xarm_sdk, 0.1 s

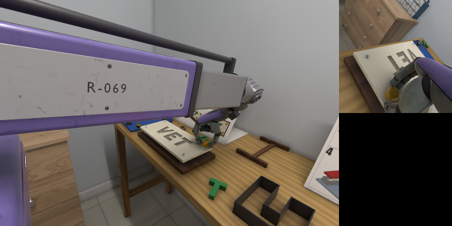R 637 120 69, 1 -2 -100, -36 93 -2, 31, tips 15 25 122, 24 70 123, 6 71 123, -9 32 79, -18 33 70. Base. Camera 186 -230 391, 59 73 -36, 78 -62 2
arm.set_servo_cartesian([637.5, 119.9, 68.7, -179.0, 0.3, -158.7])
arm.set_gripper_position(281)
arm.move_thumb(14.8, 24.7, 122.1)
arm.move_index(23.9, 70.1, 122.7)
arm.move_middle(6.1, 70.8, 122.8)
arm.move_ring(-9.0, 31.7, 78.7)
arm.move_little(-18.3, 32.6, 70.3)
base.move(0.0, 0.0, 0.0)

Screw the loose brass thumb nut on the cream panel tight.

arm.set_servo_cartesian([638.8, 120.0, 69.7, -179.9, -0.4, -135.2])
arm.set_gripper_position(286)
arm.move_thumb(14.9, 24.6, 122.1)
arm.move_middle(6.1, 70.8, 122.9)
arm.move_ring(-9.1, 31.7, 77.4)
arm.move_little(-17.5, 32.8, 70.8)
